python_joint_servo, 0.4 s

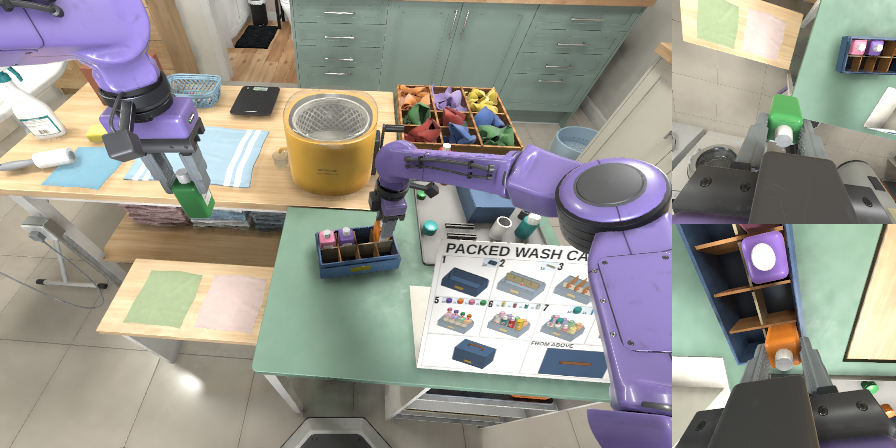R joints 100 17 54 69 -46 -75 -35, 595 -122 92, 0 0 -100, 99 15 0, 38. L joints 168 24 21 106 -3 -87 51, 453 223 381, 0 0 -100, 0 -100 0, 38. Torso joints 789. Base. Head 0 52. Camera 126 0 698, 62 0 -79, 0 -100 0
right.servo_j([1.747, 0.304, 0.940, 1.199, -0.797, -1.311, -0.608])
right.gripper.move(0.038)
left.servo_j([2.935, 0.421, 0.361, 1.846, -0.044, -1.514, 0.896])
left.gripper.move(0.038)
torso.move(0.789)
base.move(0.000, 0.000, 0.000)
head.move(0.000, 0.908)

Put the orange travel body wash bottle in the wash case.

right.servo_j([1.719, 0.303, 0.949, 1.187, -0.823, -1.300, -0.609])
right.gripper.move(0.028)
left.servo_j([2.937, 0.422, 0.361, 1.846, -0.042, -1.517, 0.897])
left.gripper.move(0.028)
head.move(0.002, 0.908)
